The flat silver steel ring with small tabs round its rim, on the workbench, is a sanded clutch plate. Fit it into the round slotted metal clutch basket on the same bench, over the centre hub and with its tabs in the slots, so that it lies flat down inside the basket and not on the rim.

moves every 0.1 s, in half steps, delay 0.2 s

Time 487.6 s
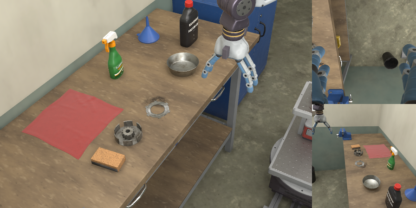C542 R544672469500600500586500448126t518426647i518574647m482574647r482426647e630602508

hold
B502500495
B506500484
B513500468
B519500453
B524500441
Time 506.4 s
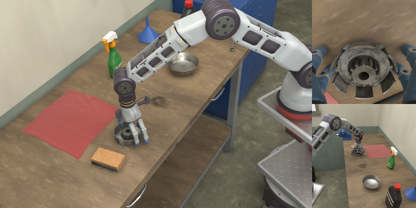C542 R460752493500600500555500417126t519429647i518571647m482560647r482438647e540641506

Rm500496503r500504503
hold
Rm500496503
Rr500503502
Rm500499501r500501501
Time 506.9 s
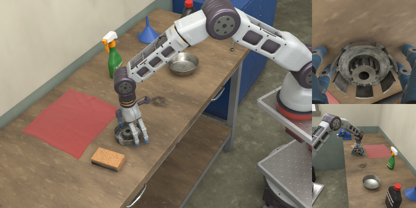C542 R460752493500600500555500417126t519429647i518571647m482562649r482438649e540641506

R501506499m500503500r500499501
R501506499500500500500m500508498r500495499
Rm500512496r500491497
Rm500512496r500488496
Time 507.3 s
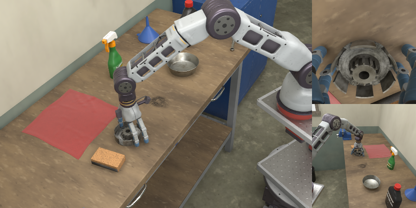C542 R460752493500600500555500417126t519429647i518571647m482562650r482438650e540641506

Rm500512495r500488496
Rr500490496
Rm500501500r500496499
R499492501m500496502r500501501
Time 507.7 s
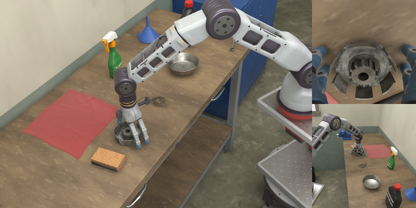C542 R460752493500600500555500417126t519429647i518571647m482576646r482426646e540641506

R499482501m500495503r500504502
R499466499m500496502r500504502
R500452497
R499434496m500499500r500501500
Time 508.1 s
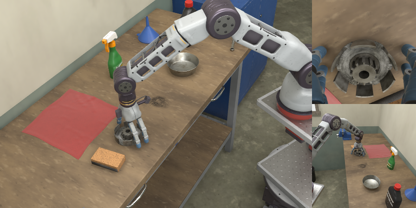C542 R460751493500600500555500417126t519429647i518571647m482576646r482424646e540640507

R497424497
R499426499
R501436501
R501448501
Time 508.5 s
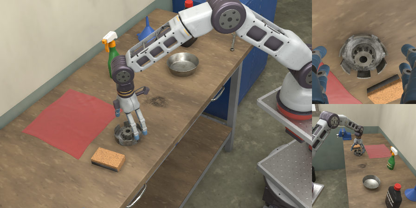C542 R459737492500600500555500417126t519429647i518571647m482574647r482426647e544635507

R499460501
R499480501
R499494501
R500500500
